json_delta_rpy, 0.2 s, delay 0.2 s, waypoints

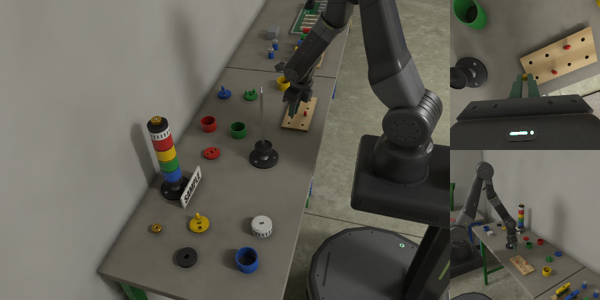R 403 -172 88, 17 -6 -98, -32 -95 0, 11. Base. Camera 200 856 911, 31 -66 -69, -94 -33 -10

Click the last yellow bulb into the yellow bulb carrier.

{"arm": {"position": {"x": -28.7, "y": 38.2, "z": 4.7}, "rotation": {"roll": 0.2, "pitch": 0.0, "yaw": -0.4}, "grip": 0.00}, "base": {"forward": 0.1, "left": 0.2, "turn_left": 0.0}}
